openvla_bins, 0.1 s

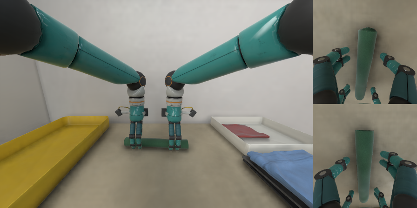R 65 145 450, -1 97 24, 0 24 -97, 71, tips 0 -45 145, 12 44 146, -12 44 147. L -74 144 460, 0 97 24, 1 -24 97, 72, tips 0 45 146, 12 -44 146, -12 -44 147. Base. Head 0 14. Camera 287, 0 -97 -25

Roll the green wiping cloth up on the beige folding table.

128 130 129 128 128 128 145 128 128 128 128 128 128 128 128 128 129 131 129 128 128 128 145 128 128 128 128 128 128 128 128 128 128 128 128 128 128
